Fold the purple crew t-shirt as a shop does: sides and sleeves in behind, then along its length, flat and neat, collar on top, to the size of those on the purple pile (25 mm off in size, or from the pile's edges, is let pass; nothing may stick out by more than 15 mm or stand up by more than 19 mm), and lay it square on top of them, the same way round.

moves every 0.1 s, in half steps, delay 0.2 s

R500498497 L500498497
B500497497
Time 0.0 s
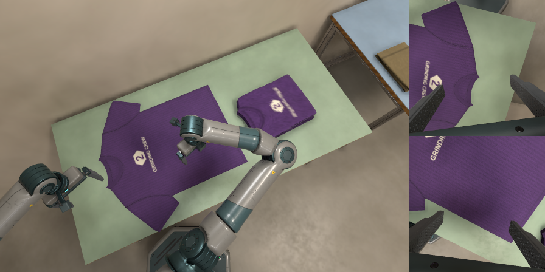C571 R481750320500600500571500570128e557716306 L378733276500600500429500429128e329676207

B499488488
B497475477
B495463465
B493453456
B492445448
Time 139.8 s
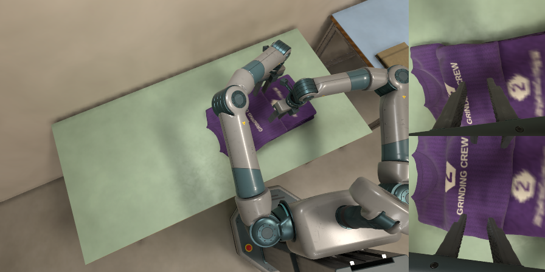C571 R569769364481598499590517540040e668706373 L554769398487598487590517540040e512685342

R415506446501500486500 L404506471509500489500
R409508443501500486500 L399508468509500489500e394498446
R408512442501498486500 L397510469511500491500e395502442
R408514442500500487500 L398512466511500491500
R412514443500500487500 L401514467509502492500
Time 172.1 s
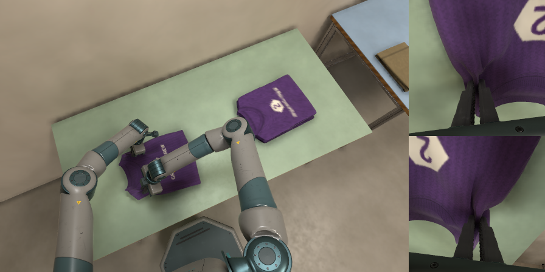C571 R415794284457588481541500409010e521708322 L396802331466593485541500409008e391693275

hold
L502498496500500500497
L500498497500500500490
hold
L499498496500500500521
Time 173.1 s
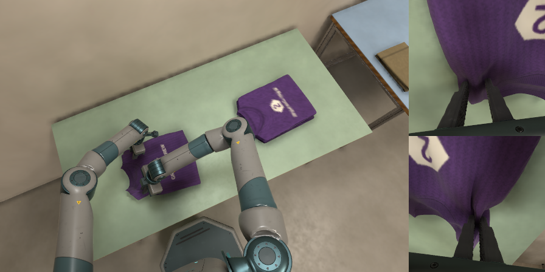C571 R415794284457588481541500409010e521708322 L395802331466593484541500409032e390693275

L494454490500472479500
L492458488499470477500
L489462483499470477500
L485464479499468474500
L479466473498466473500
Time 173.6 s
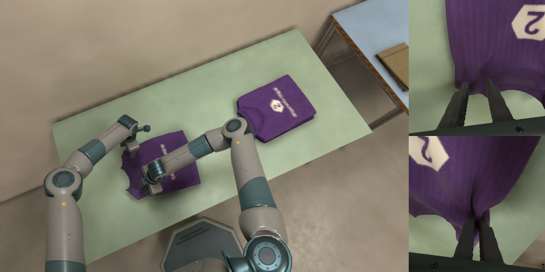C571 R415794284457588481541500409010e521708322 L395794330479596481554495416032e381688273

L473468465499464472500
L468470456499462472500
L462470449499462472500
L459470443498462470500
L455472438498462470500
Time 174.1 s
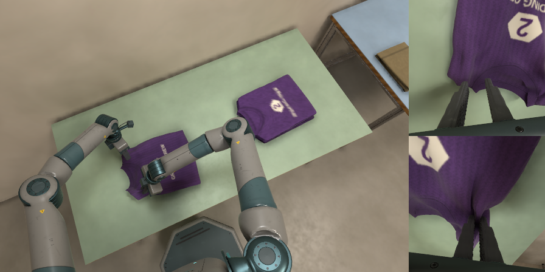C571 R415794284457588481541500409010e521708322 L391789326499598478568485428032e366685266

L455474435498460470500
L456476433498460470500
L459478433498460470500
L463478435500460469500
L469482439500460469500
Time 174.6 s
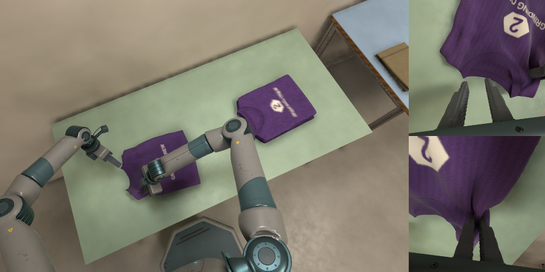C571 R415794284457588481541500409010e521708322 L382783314525595481581469450032e346684251

L478484443500460469500
L486488446498462470500
L493490451498462470500
L498492454498462470505
L501494455498462470500e464522421
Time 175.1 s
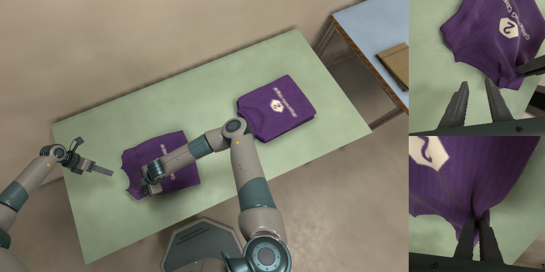C571 R415794284457588481541500409010e521708322 L376780302547587490583452472032e331687231

L502496453499464472500
R502498499 L504496455499464472500
L505498454499464472506
L506498455498464473500
L509500455499466474500
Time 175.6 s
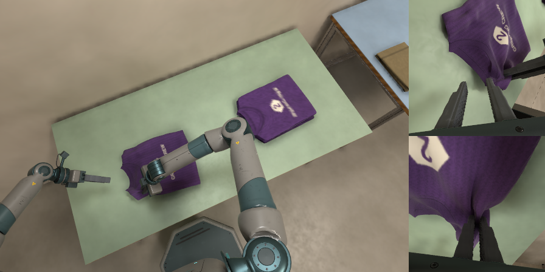C571 R415794284457588481541500409010e521708322 L376780294563578502578438491037e323691214

L512500456499466474500
L514504454499466474500
L515504456499466474500
L516506457501468476507
L517508459501468476500
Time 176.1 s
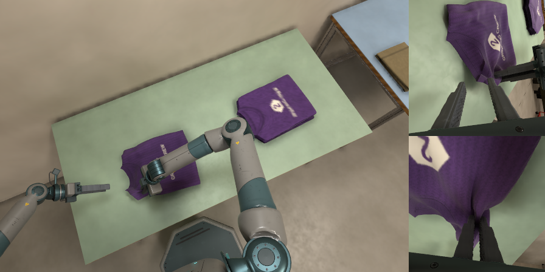C571 R415794284457588481541500409010e521708322 L377780285574565519564424510043e319695198

L515508466500474482500
L512504477500482487500
hold
hold
hold
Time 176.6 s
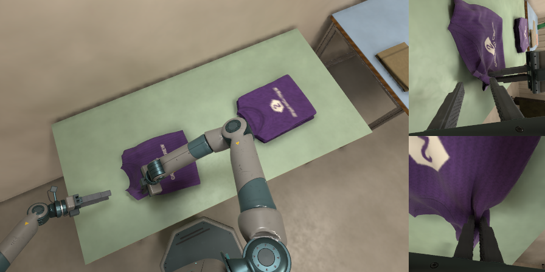C571 R415794284457588481541500409010e521708322 L380782278577554534550416521050e319699184

hold
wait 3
L503498500
L507498502
hold
hold
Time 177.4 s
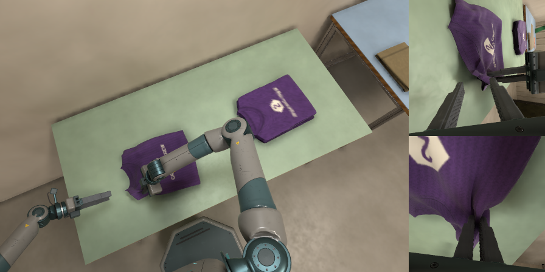C571 R415794284457588481541500409010e521708322 L380782278577553535548415522050e319699183

hold
hold
L510504502502500499500
L518512506502500496500
L529522512502500493500
L537530519503500492500
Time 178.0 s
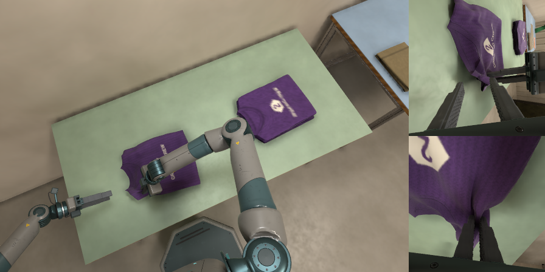C571 R415794284457588481541500409010e521708322 L381782278577553535548415522050e319700183

L547536521505502490500
L555538524507500489500
L559538526505500490500
L562536526503500492500
L560532525503500495500
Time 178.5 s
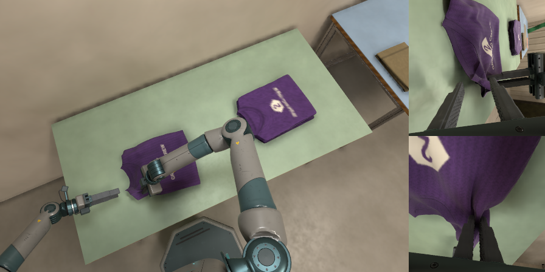C571 R415794284457588481541500409010e521708322 L387788281580547536543412519050e322708188

L556530523503500497496
L548524519
L540518516
L526510509
hold
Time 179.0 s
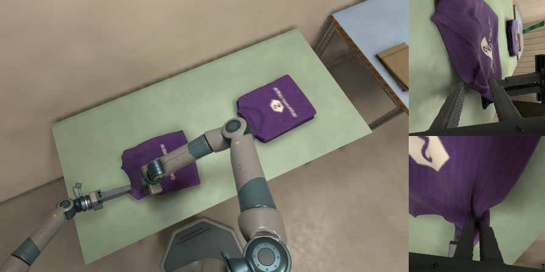C571 R415794284457588481541500409010e521708322 L399795287582543537540410517046e327716193

hold
hold
L503498497500500500484
hold
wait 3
L503498500
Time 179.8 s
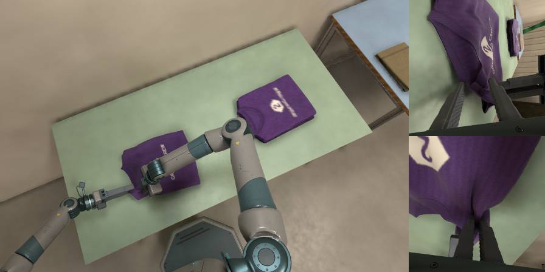C571 R415794284457588481541500409010e521708322 L401796287582543537540410517046e328718195

hold
hold
hold
hold
hold
hold
hold
hold
hold
hold
L502498499
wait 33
L502498499500500500490
L502498499500500500490
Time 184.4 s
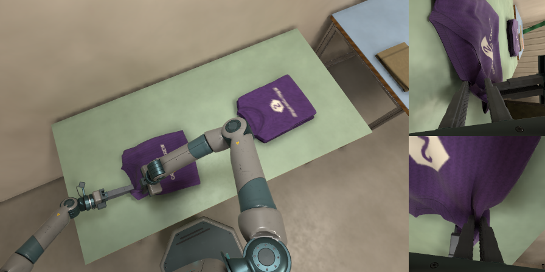C571 R415794284457588481541500409010e521708322 L401796288582543537540410517030e328718195

L502498499500500500493
hold
L503498500498500501487
hold
hold
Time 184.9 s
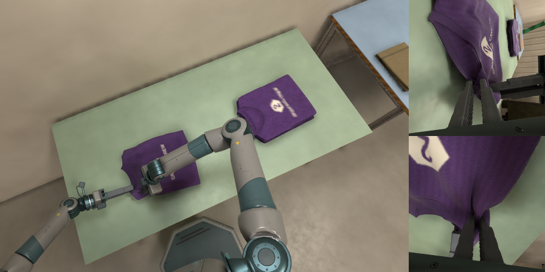C571 R415794284457588481541500409010e521708322 L401796288582543537540410517013e328718195

hold
hold
hold
R502498499500500500514
R502498499500500500512
R502498499500500500510
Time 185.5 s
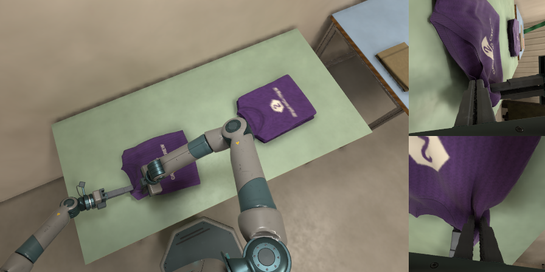C571 R415794284457588481541500409010e521708322 L401796288582544536540410518002e328718195

hold
hold
R508490501499506498500
R518478503499514496500
R525468505498522494500
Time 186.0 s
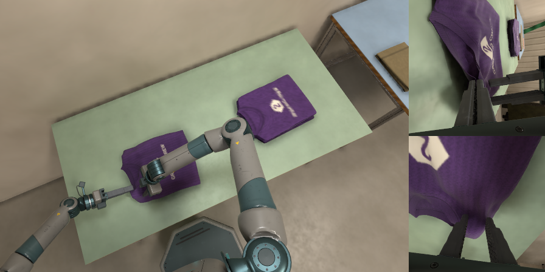C571 R415794284457588481541500409034e521708322 L401796288582544536540410518002e328718195

R529460504498526491500
R528460502497528490500
R524460498497530490500
R518464493495532488500 L501494504e499492511
R513466491495536488500 L498488513500500503500
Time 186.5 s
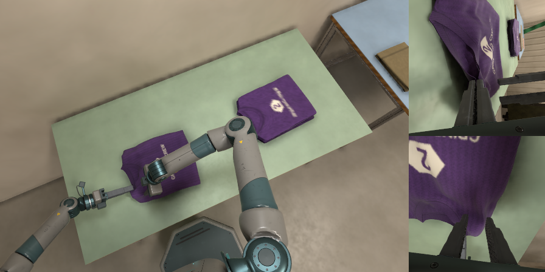C571 R419789285458590485529497404034e524707323 L401796288582544536540410518002e328718195

R511466485495538485500 L492480525500500506500
R510466481495540485500e470496499 L490476535497500508500
R509468477495542485500e465496499 L489470543495500510500
R509470477495544485500 L489466552496500511500
R507474478495544485500 L488462557495500512500
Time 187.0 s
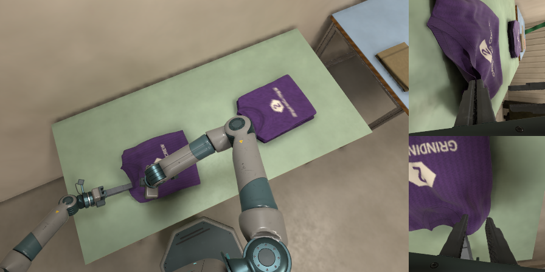C571 R421782283463593491505493400034e522706323 L400794291581545536542411518002e328715198

R506478482495544485500 L489458562495500515500
R505486485494544484500 L489456564493500516500
R503492492494544484505 L492452567493500516500
R503496495494544484500 L496450572491500518500
R502498496494544484500 L498448572493500519500
